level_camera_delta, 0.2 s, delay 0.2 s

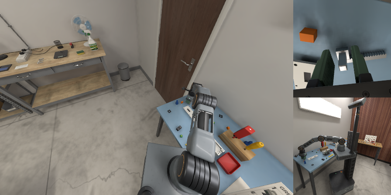R 413 765 583, 0 100 0, 67 0 74, 32. Base. Camera 1617, 0 77 63, 100 0 0

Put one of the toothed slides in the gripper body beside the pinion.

R500500500500500500468 B500500500
